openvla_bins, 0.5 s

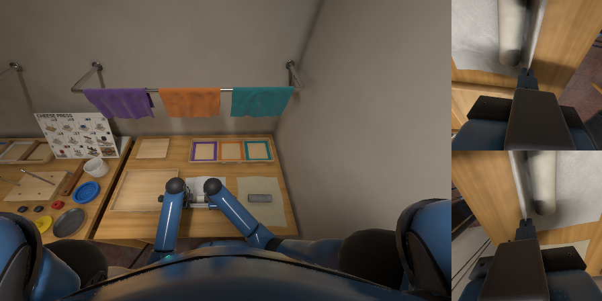R -53 282 786, 0 60 80, 0 -80 60, 2. L -200 281 786, 0 61 79, 0 79 -61, 2. Base. Camera 857, 0 -59 -80

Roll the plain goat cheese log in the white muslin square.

128 99 140 118 128 128 16 129 100 139 117 128 128 6 128 128 128
